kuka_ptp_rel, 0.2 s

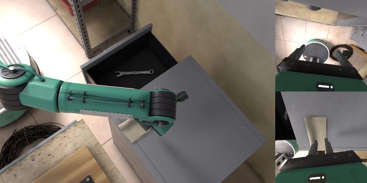R joints -53 116 31 30 121 -95 -50, 486 -856 235, -2 7 -100, 13 -99 -7, 26. L joints 123 14 -91 90 -58 96 -102, 500 -27 385, 0 0 -100, 0 -100 0, 110. Torso joints 314. Camera 307 -957 1035, 25 25 -94, 80 -60 6

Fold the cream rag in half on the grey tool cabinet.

R: PTP_REL {A1 1.60, A2 -0.33, A3 -0.28, A4 2.07, A5 -2.06, A6 0.21, A7 -5.87}
